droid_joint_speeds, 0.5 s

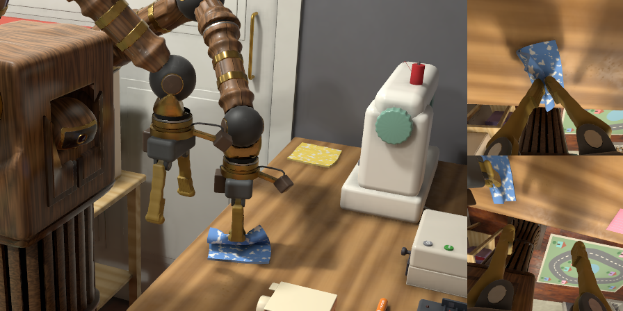R joints 155 -1 19 112 -11 -43 25, 409 -134 153, 0 0 -100, 0 -100 0, 100. L joints 125 -8 34 86 -33 -47 69, 474 10 43, 0 0 -100, 31 -95 0, 3. Torso joints 254. Camera 863 -1057 636, -33 87 -36, 93 37 4

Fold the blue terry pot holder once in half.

[0.00, 0.00, 0.00, 0.00, 0.00, 0.00, 0.00, 0.00, -0.01, -0.01, 0.00, -0.01, 0.00, 0.01, 0.00, 1.00, 0.000]
